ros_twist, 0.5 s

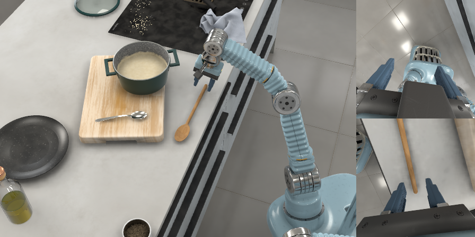R 302 -581 957, 13 -14 -98, 70 -69 19, 45. L 424 202 961, 0 0 -100, 0 -100 0, 94. Camera 878 579 2284, -24 -60 -76, -92 40 -2

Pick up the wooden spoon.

right_twist: {linear: {x: 0.000, y: 0.001, z: -0.009}, angular: {x: 0.02, y: 0.01, z: 0.00}}
right_gripper: {position: 0.030}
left_twist: {linear: {x: 0.000, y: 0.000, z: 0.000}, angular: {x: 0.00, y: 0.00, z: 0.00}}
left_gripper: {position: 0.094}
